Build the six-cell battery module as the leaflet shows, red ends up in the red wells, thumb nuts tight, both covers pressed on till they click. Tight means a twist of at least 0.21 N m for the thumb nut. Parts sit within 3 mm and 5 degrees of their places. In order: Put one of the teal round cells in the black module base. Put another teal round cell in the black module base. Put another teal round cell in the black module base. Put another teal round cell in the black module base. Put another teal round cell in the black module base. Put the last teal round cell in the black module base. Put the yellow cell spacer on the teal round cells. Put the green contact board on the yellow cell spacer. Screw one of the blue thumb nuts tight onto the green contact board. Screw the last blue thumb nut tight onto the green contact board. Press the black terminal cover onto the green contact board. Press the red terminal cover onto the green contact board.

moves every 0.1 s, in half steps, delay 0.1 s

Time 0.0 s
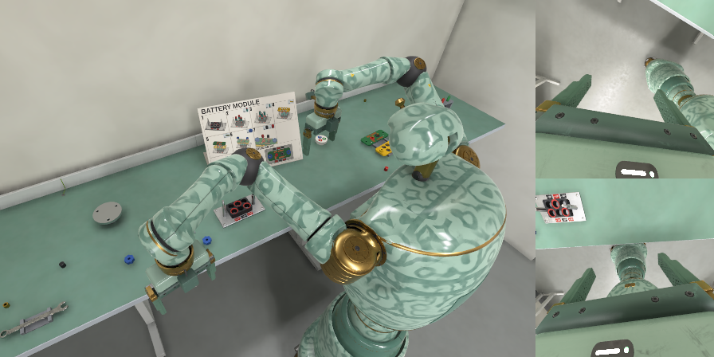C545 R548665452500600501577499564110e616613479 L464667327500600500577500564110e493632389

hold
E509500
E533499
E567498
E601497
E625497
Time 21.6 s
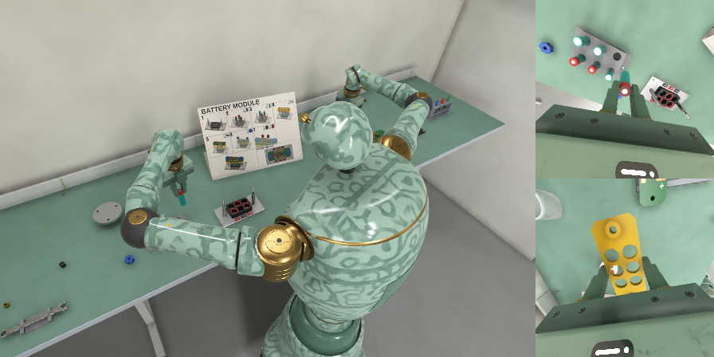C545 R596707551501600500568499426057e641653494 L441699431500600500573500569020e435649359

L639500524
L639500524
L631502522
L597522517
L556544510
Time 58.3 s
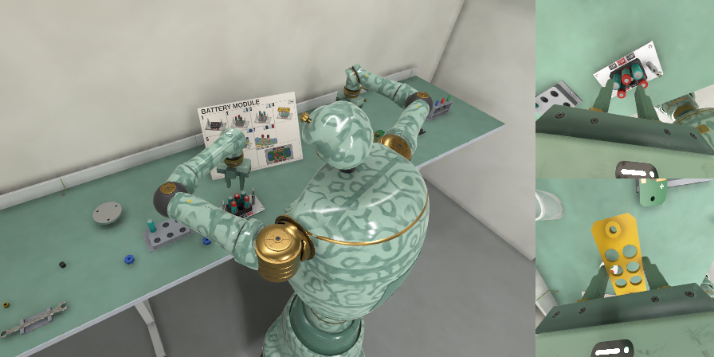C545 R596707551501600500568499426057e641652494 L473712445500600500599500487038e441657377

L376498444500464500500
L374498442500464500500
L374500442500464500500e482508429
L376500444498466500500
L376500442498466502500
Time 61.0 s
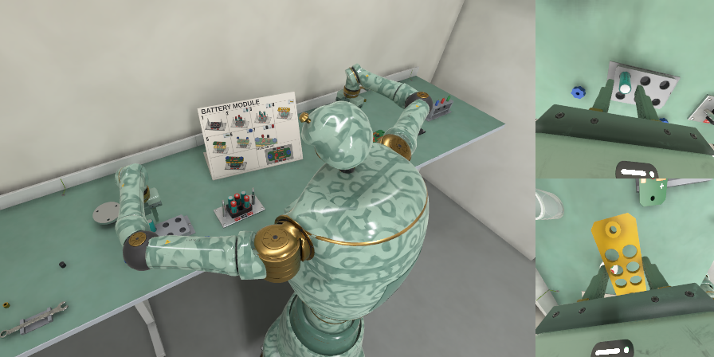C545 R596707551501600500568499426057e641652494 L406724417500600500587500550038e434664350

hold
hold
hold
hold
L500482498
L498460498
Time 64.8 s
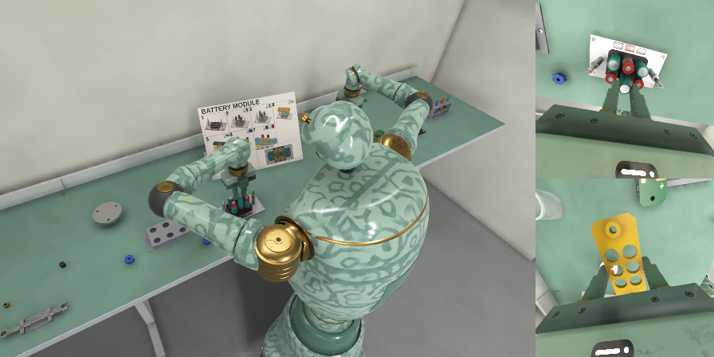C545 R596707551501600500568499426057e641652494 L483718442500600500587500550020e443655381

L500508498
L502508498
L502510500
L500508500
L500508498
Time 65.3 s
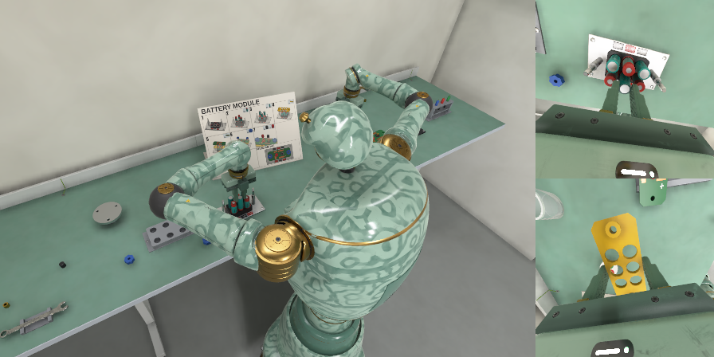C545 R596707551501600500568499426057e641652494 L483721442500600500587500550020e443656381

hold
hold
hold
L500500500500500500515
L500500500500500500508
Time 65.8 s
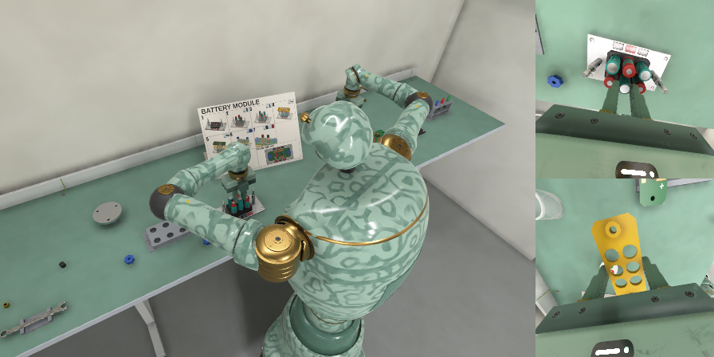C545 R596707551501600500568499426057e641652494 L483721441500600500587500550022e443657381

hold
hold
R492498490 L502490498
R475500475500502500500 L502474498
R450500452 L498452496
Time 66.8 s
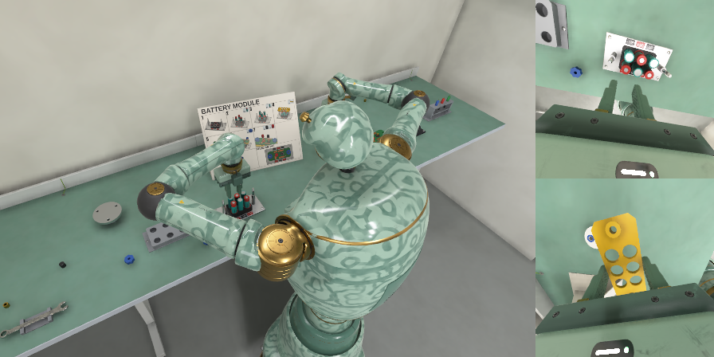C545 R572708528501600500564500423057e637651497 L476707431500600501587500550028e438647368

R401500405498504500500e439480530 L429498394e474514377
R401500405498504500500 L430500392
R401498407500506502500 L428500392
R401500405500506502500 L428500392
R401500407500506502500 L429500394
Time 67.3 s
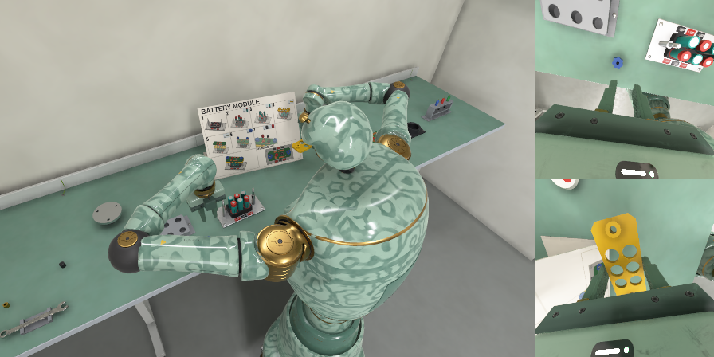C545 R546708505501600500560500420057e618647505 L457707404500600501587499550028e434650334

R399500405 L433502398
R399500405498504502500 L443502414
R401502405498506502500 L460502437
R401502407 L477502465
R401502409500504500500 L489502484
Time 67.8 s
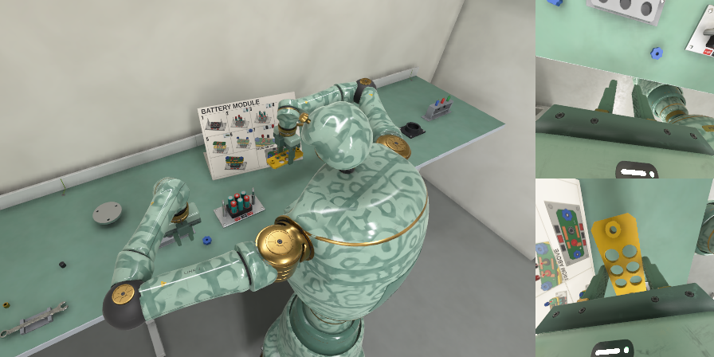C545 R521709481501600500557499418057e587647506 L445707385500600500587499550028e440653312

R399500409500506500500 L496500496
R399500405500506502500
R399500403500506504500
R401502405
R407504413498504502500
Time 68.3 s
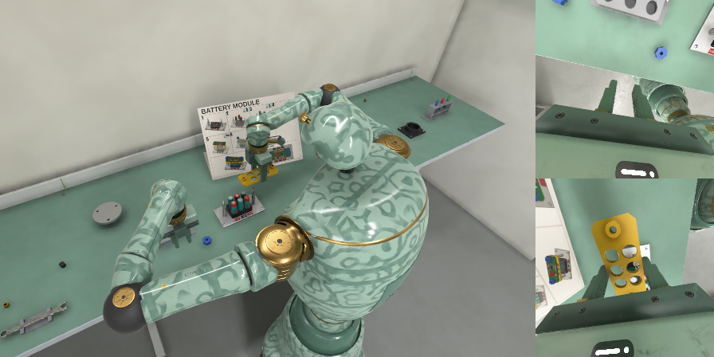C545 R495710457501600500553499415057e555648494 L444707385500600500587500550028e441653312

R415504421498504502500
R436512438500504502500
R465526465
R488528486
R498516498
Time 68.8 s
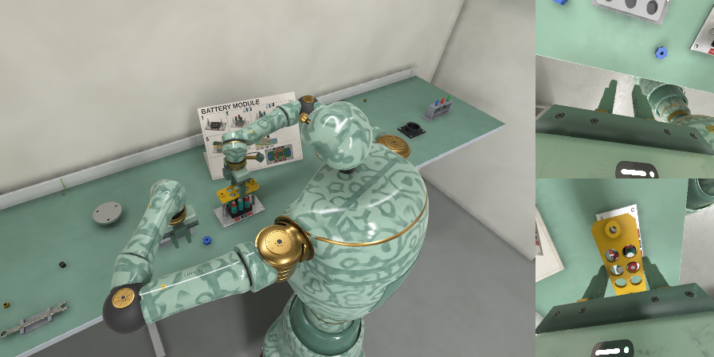C545 R481715444501600500551499414057e541652483 L444707385500600500587500550028e441653312

hold
hold
hold
R502500500
R502504502
R504508502
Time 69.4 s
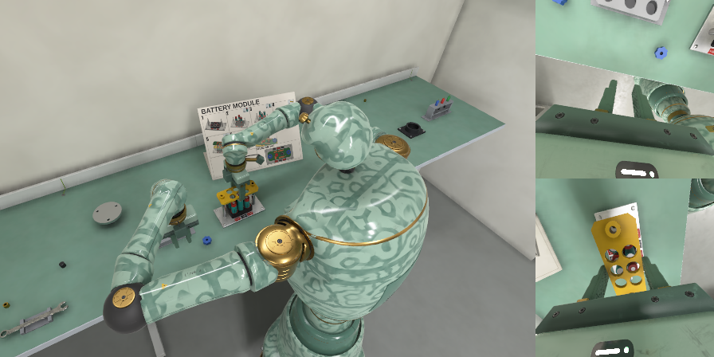C545 R481716444501600500551499414057e541653483 L444707385500600500587500550028e441653312

R502510502
R502510500
R500510500
R500510500
R500508500
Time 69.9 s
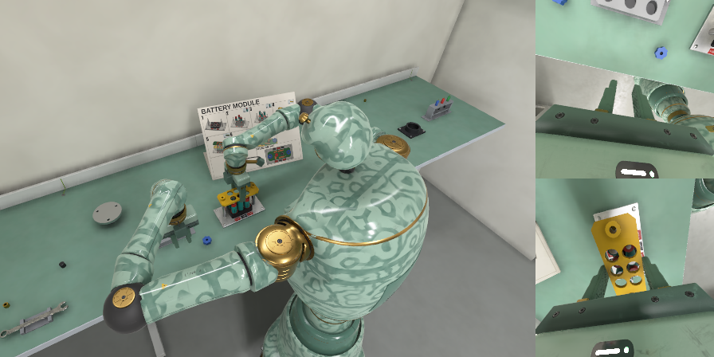C545 R482719445501600500551499414057e541654483 L444707385500600500587500550028e441653312

R502508498
R502510498
R502512498
R502510498
R502510498
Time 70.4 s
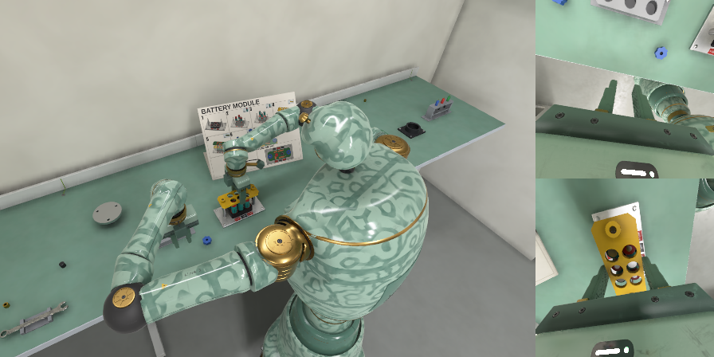C545 R482721445501600500551500414057e541656483 L444707385500600500587500550028e441653312

R502510498
R502510498
R502510498
R502512498
R502512498
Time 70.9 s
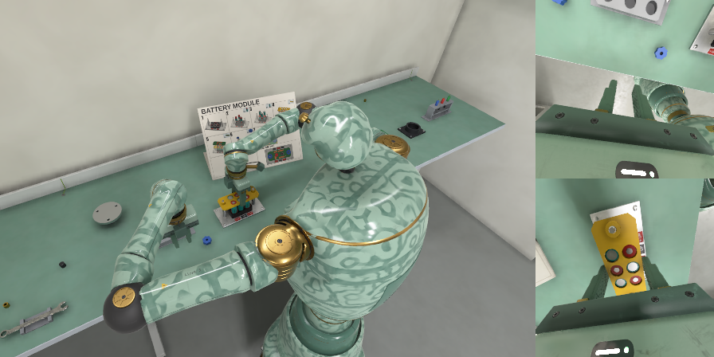C545 R482724445501600500551500414057e541658483 L444707385500600500587500550028e441653312

R502512498
R502510498
R502508498
hold
hold
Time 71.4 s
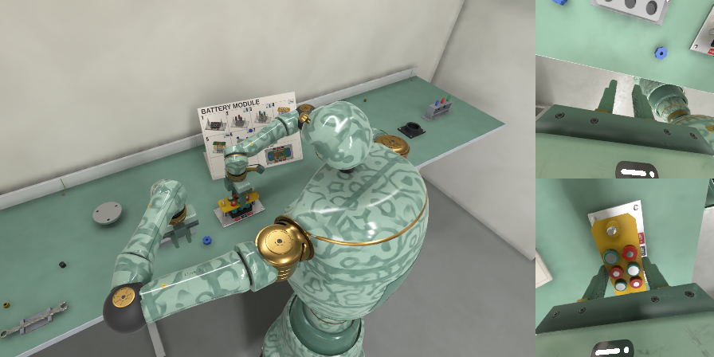C545 R482727445501600500551500414057e541659483 L444707385500600500587500550028e441653312

hold
R502498498500500500514
R502498498500500500512
hold
hold
R500488500
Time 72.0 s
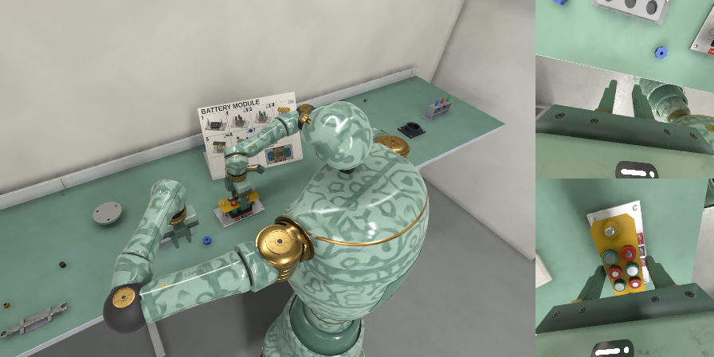C545 R482727444501600500551500414069e541659483 L444707385500600500587500550028e441653312

R500468500
R502444502
R506426504
R529428517500500500514
R561448542
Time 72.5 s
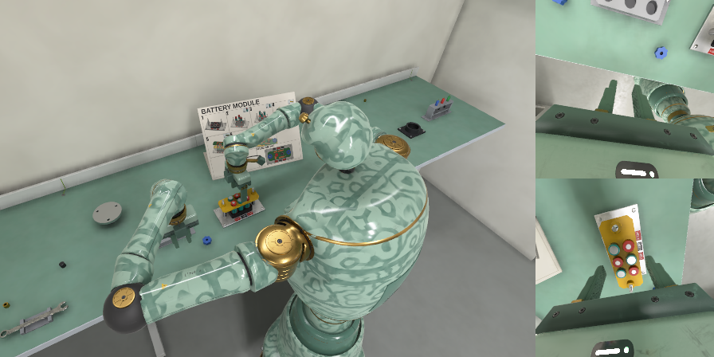C545 R484713446500600500551500414083e543650485 L444707385500600500587500550028e441653312

R592474565500498498500
R609490579
R615498580500498498500
R617500580
R617500582500498498500
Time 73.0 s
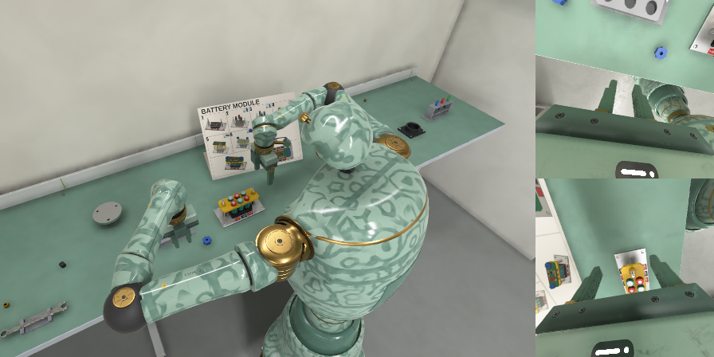C545 R510709464500600500552500415083e571647502 L444707385500600500587500550028e441653312

R617502582
R617502584500498498500
R615502584500498498500
R615502582
R615500582500498498500
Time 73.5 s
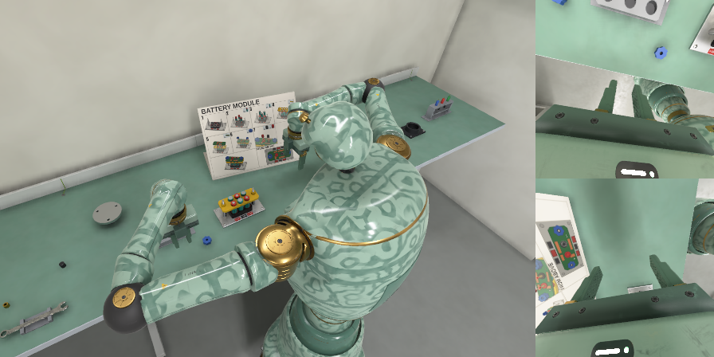C545 R540710486500600500553500415083e608647506 L444707385500600500587500550028e441653312

R615500582
R617500580
R617500580500498498500
R617502580
R617502582
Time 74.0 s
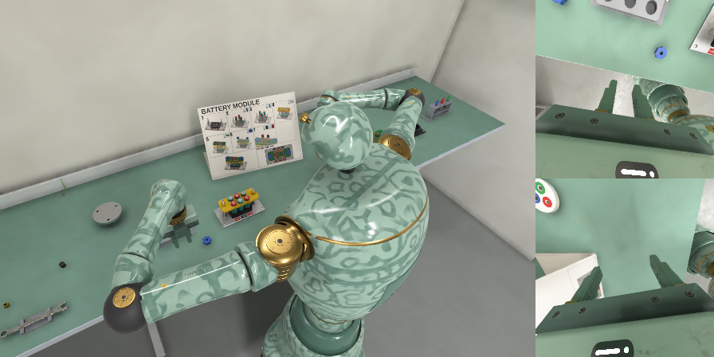C545 R569709507499600499555499416083e641653495 L444707385500600500587500550028e441653312

R617502582502498498500
R615500582
R615500582
R615500582500498496500
R615502582e521514473
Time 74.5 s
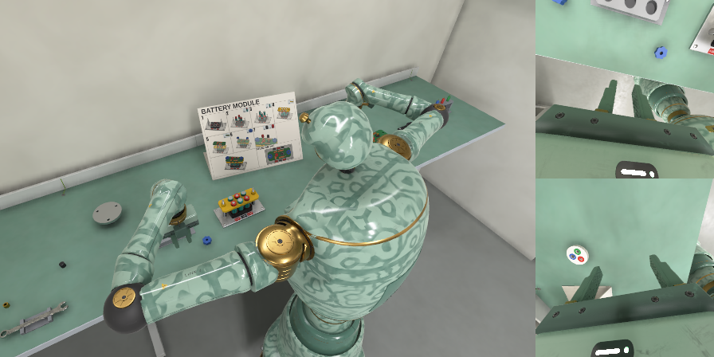C545 R598709528500600499556499417083e655658482 L444707385500600500587500550028e441653312

R617502580502498498500e515512481
R617500580e508508490
R615500580
R613500580
R600508571502498496500
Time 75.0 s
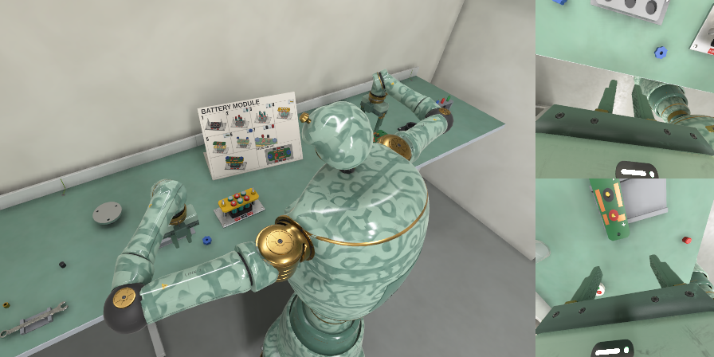C545 R627709548499600499557500418083e656659481 L444707385500600500587500550028e441653312

R580522557
R553536536
R527544517
R510538506
R504520500
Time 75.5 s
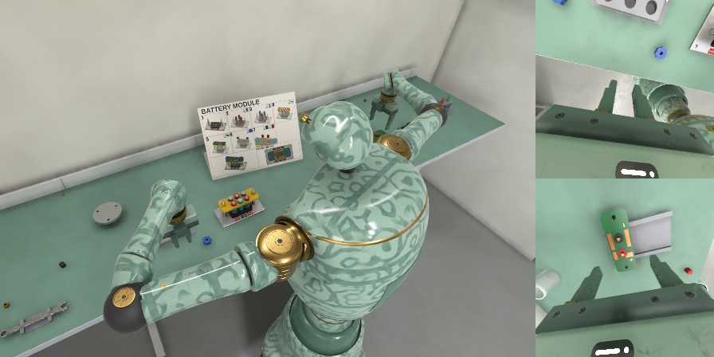C545 R639718556501600500558499418083e653658485 L444707385500600500587500550028e441653312

R502504500500500500500
hold
R500500500
hold
R502510500500500500490
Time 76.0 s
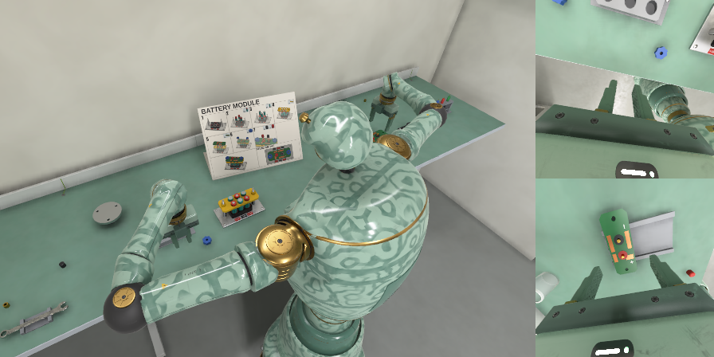C545 R639718557501600499558499418083e653658485 L444707385500600500587500550028e441653312

R504526504
R504546508
R504562512
R504562512
R504552506
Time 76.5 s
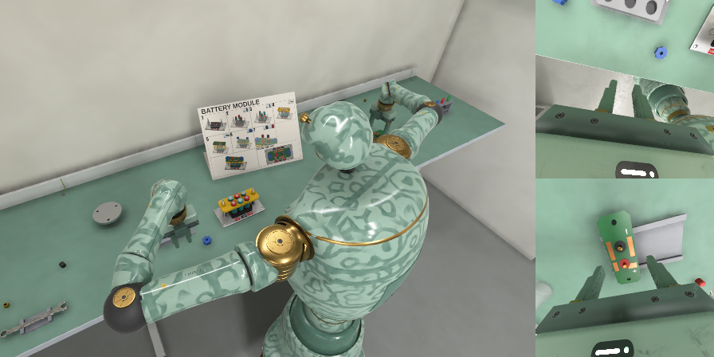C545 R640731559501600499558499419073e649658489 L444707385500600500587500550028e441653312

R502540502
R500534500
R500524500
R500512500
hold
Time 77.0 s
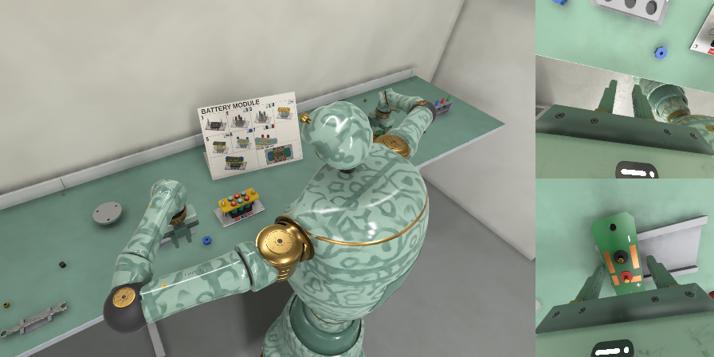C545 R640739559501600499558499418073e646659491 L444707385500600500587500550028e441653312

hold
hold
hold
R500498500500500500460
R500498500500500500460
R500500500502500500460
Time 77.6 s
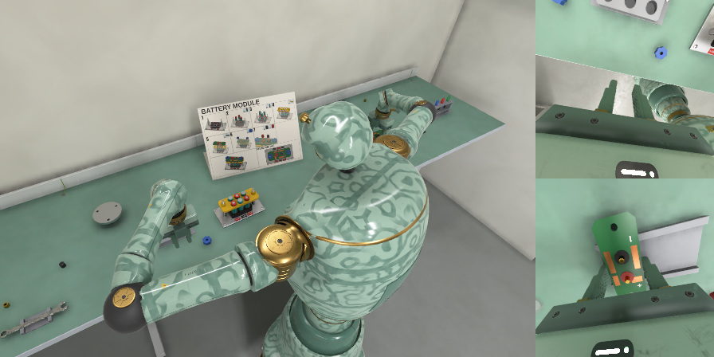C545 R640739559501600499558499418057e646659491 L444707385500600500587500550028e441653312

R500500500502500500490
R500500500500500500490
R500500500500500500490
hold
hold
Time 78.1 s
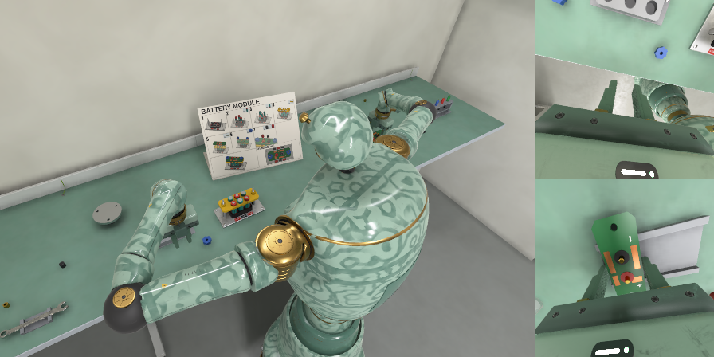C545 R640739559501600500558499418057e646659491 L444707385500600500587500550028e441653312

hold
hold
R502478500
R502456498
R500430498
R498414498
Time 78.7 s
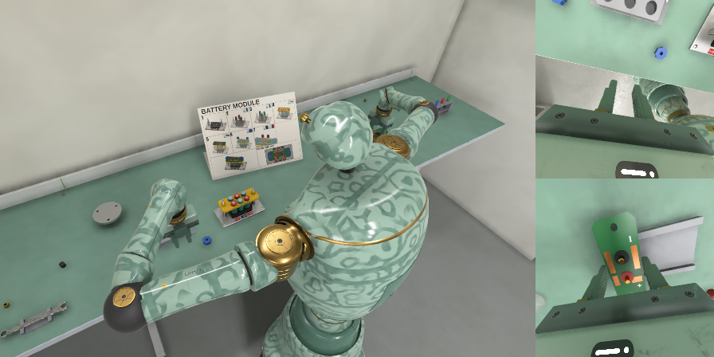C545 R640733559501600500558500418057e649658488 L444707385500600500587500550028e441653312

R498406498
R492410494
R465428475e514502486
R434448454e517510479
R410470433e519512477
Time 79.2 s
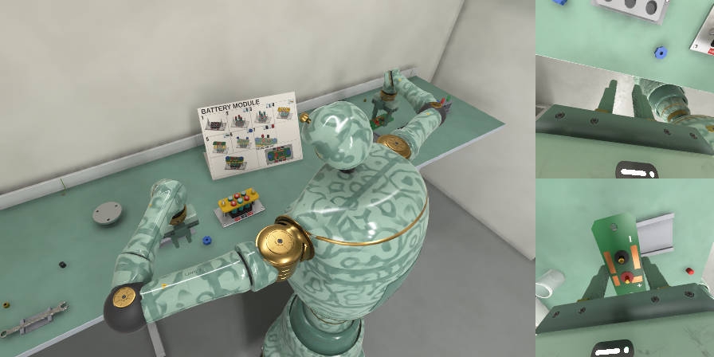C545 R635712556501600501558500418057e654658484 L444707385500600500587500550028e440654312

R395486421498502500500e515510481
R389498416e510508488
R387500414e500506498
R385500416498502502500
R387500416
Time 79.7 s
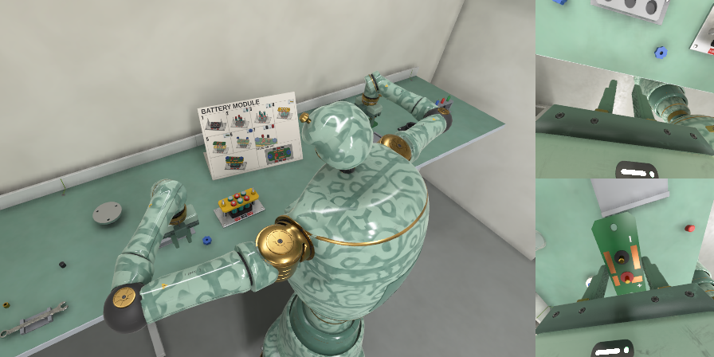C545 R608709536502600501557500418057e656660482 L444707385500600500587500550028e441653312

R387500416
R387500416
R385502416498502502500
R387502416
R387500416498502502500
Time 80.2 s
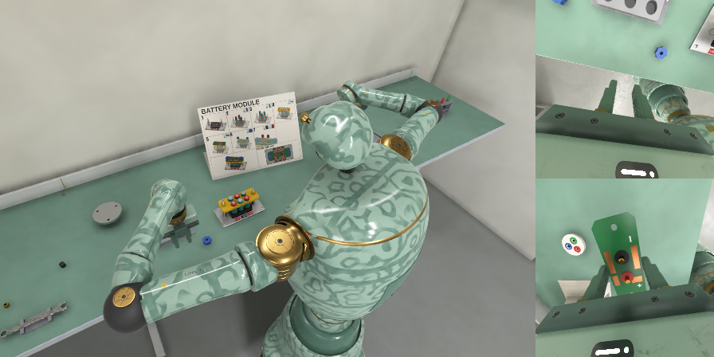C545 R579709515502600501555500417057e645654492 L444707385500600500587500550028e441653312

R389500414e410466555
R389500414e396464551
R389500414498502502500
R387500414
R387500416
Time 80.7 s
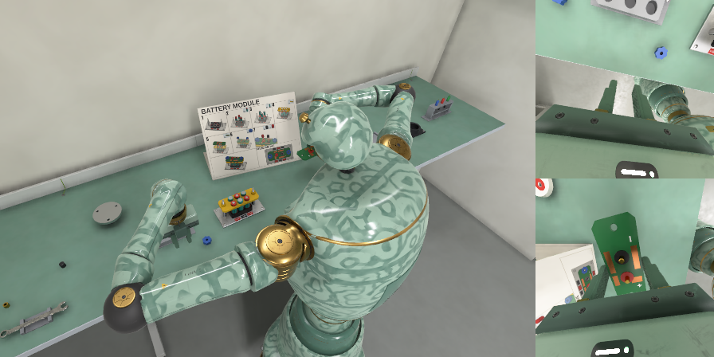C545 R550709494501600501554500416057e617647505 L444707385500600500587500550028e441653312

R387500414498502500500
R387500414
R387498414498502502500
R387498414
R387500414498502502500
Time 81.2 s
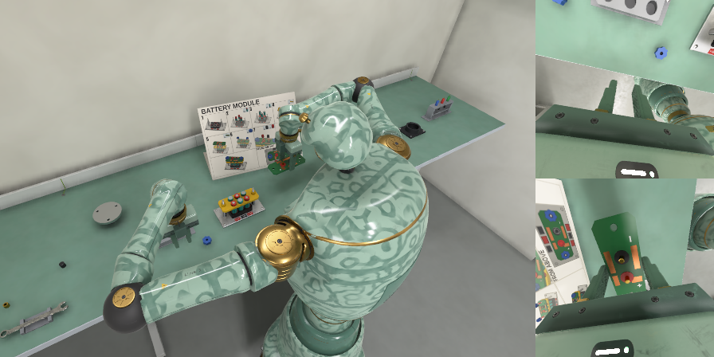C545 R521709473501600500553500415057e580645505 L444707385500600500587500550028e441653312

R385502414
R385500414
R389502414500502502500
R397504421
R410508431
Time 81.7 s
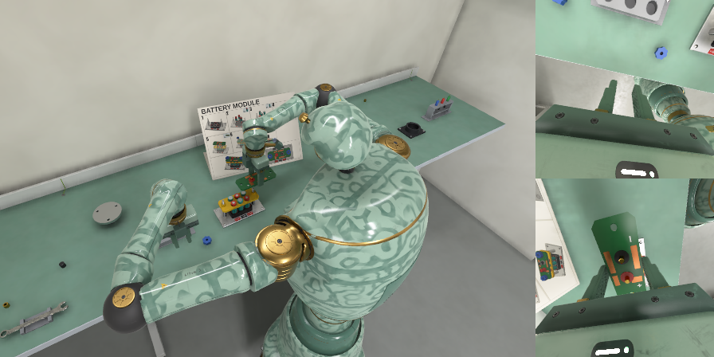C545 R492710452502600500551499414057e548647489 L444707385500600500587500550028e441653312

R440520454
R473530477
R494524494
R500510498
hold
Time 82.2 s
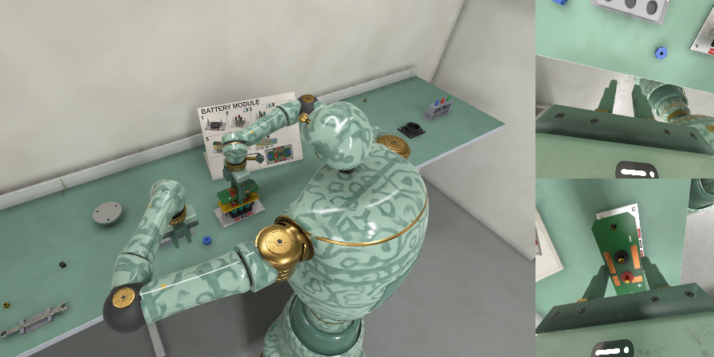C545 R481715445501600500551500414057e541650483 L444707385500600500587500550028e441653312

hold
hold
hold
R502500500
R500506500500502500500
R500510500
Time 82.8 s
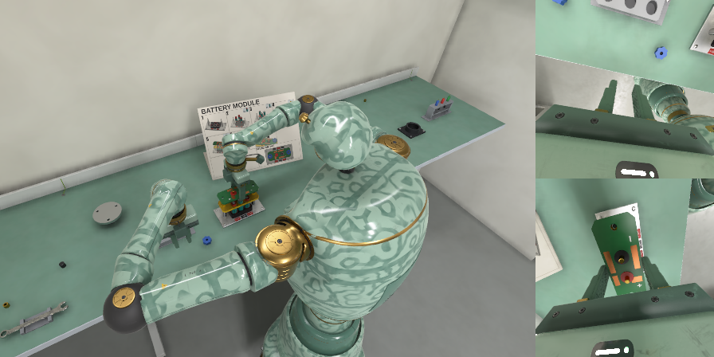C545 R481715444501600500551500414057e541651483 L444707385500600500587500550028e441653312

R500510500
R502510500
R502510500
R502510500
R502510498
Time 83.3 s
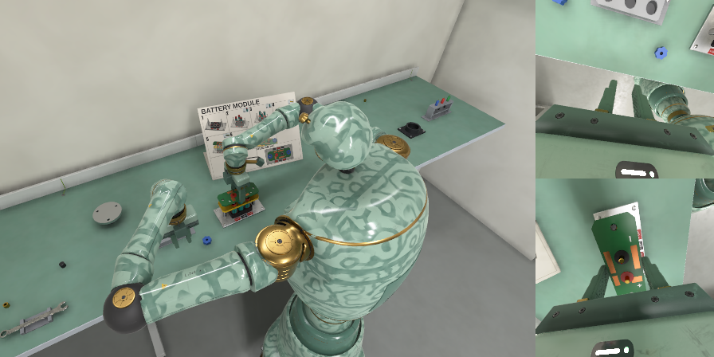C545 R481719445501600500551500414057e541653483 L444707385500600500587500550028e441653312

R500512498
R500510498
R500510500
R502510500
R502508500
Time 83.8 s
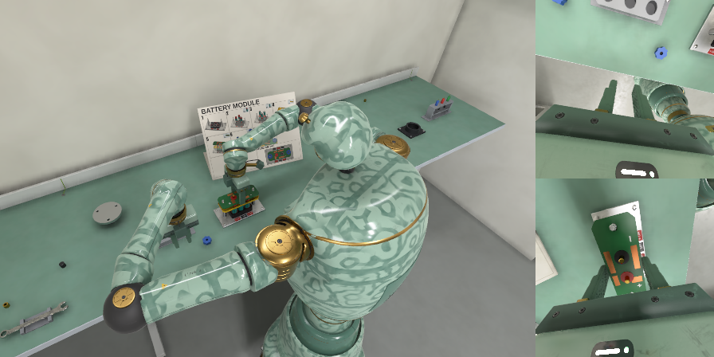C545 R481722444501600500551500414057e540655483 L444707385500600500587500550028e441653312

hold
hold
R500498500
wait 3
R502500500500500500514
R502500500500500500512
hold
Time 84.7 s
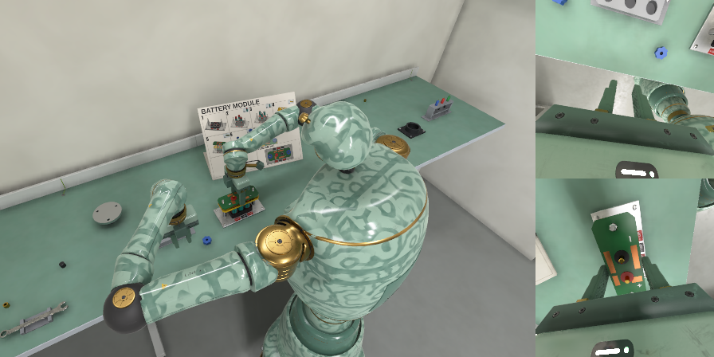C545 R481722444501600500551500414071e540655483 L444707385500600500587500550028e441653312

hold
R500492498
R500474498
R504452502 L504500506500494500540
R510432508 L513502522500478500540
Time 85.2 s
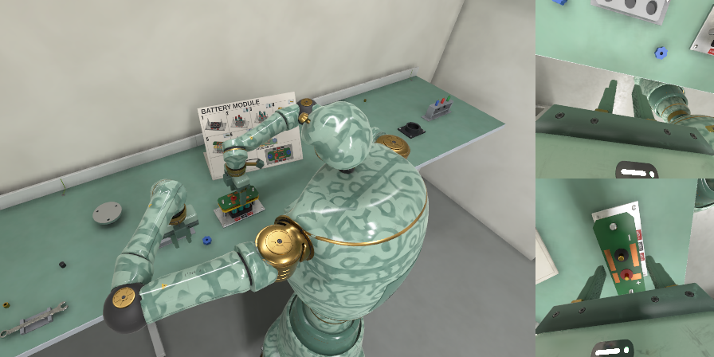C545 R481717444501600500551500414069e541652483 L444707385500600500586500551045e440653312

R527432523 L521504543500458500525
R556456554 L532506567500436500500
R585482579 L541510581500422500500
R599496591 L541512583500418500500
R601498593 L534522569500430500500
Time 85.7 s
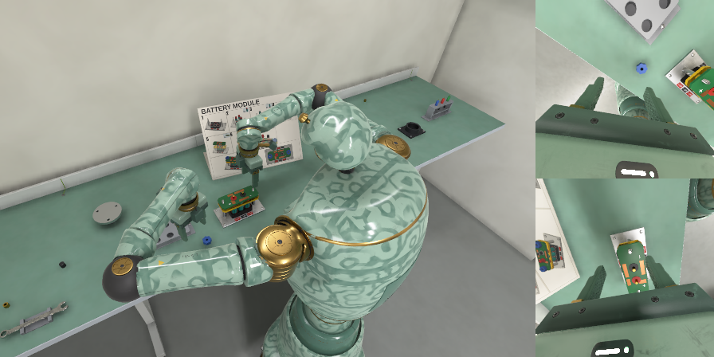C545 R497707459500600500551500414069e558644496 L452710402500600499545500589070e435651331

R601500595 L523538543502456500500
R601500595 L515550522502480500500
R603500595 L506552508
R603500595 L502544502
R603500595
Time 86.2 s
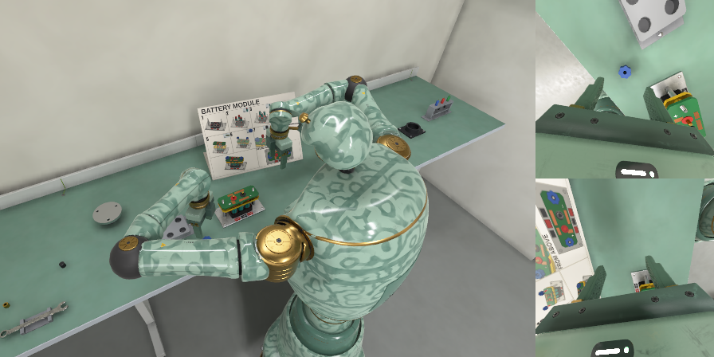C545 R523707483500600500551500414069e591644506 L455721409500600499525500597070e434655340

R603500595 L500506498
R599500591
R587500581
R564500560
R541500537
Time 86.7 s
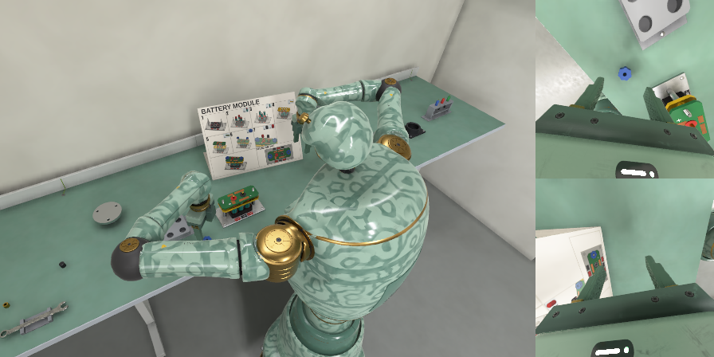C545 R546707504500600500551500414069e617646504 L455722409500600500525500597070e434655339

R521500517
hold
hold
hold
L500526500500508500476
L500552500500516500500
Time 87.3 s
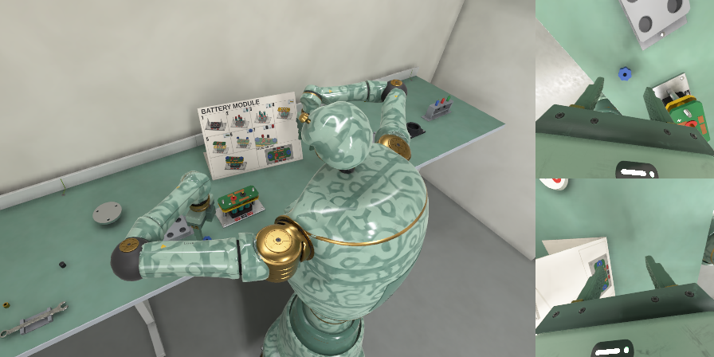C545 R548707507501600500551500414069e620646504 L455723409500600500526500597070e434656339

L500564500500516500500
L500558500500512502500
L500552498
L502542498
L502524500
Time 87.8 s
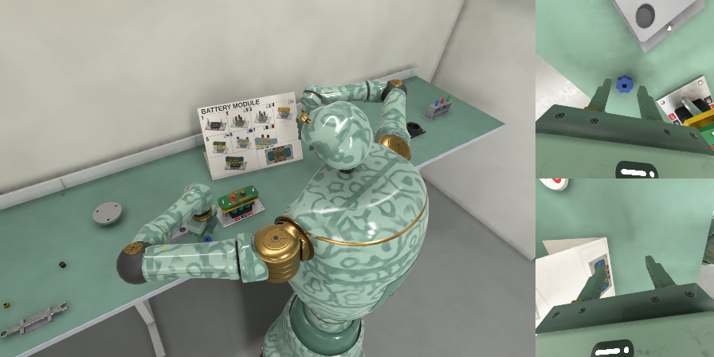C545 R548707507501600500551500414069e620646504 L455738409500600499536501593046e434665341

L500508500
hold
hold
L502498498500500500472
hold
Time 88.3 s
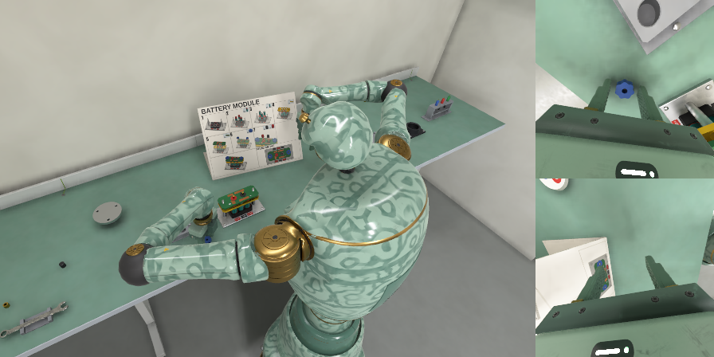C545 R548707507501600500551500414069e620646504 L455740409500600500536501593045e434665341

hold
L500500500
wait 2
L500480500
L500460500
L500436500
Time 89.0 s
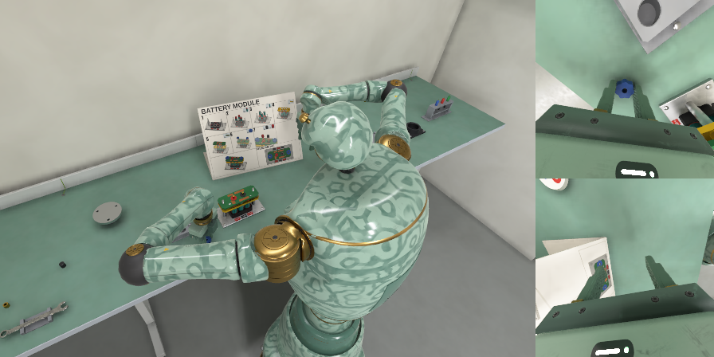C545 R548707507501600500551500414069e620646504 L455737409500600500536500593030e434663341

L502422500
L502412500
L502412502500498498500
L507422516500490498500
L515436538500476500500
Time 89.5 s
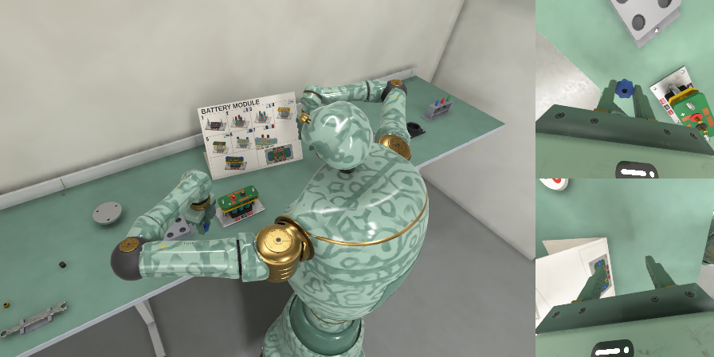C545 R548707507501600500551500414069e620646504 L455717409500600500535500594030e434652340

L530460573498454500500
L543484599500436500500
L547498607500432500500
L543502597502438500500
L530514565502458500500
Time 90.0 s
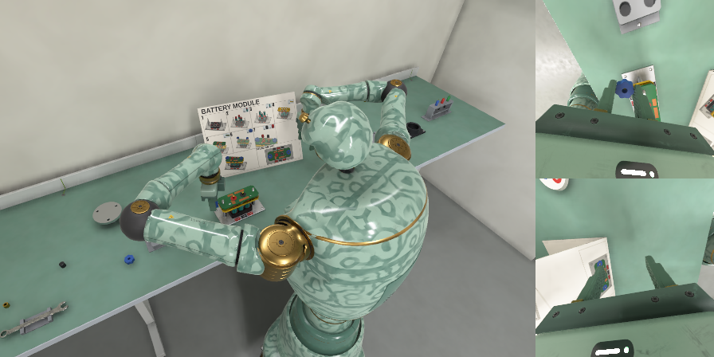C545 R548707507501600500551500414069e620646504 L464710430500600499488501599030e438644366

L517524531504480500500
L506520510
hold
L500500500500500500500
hold
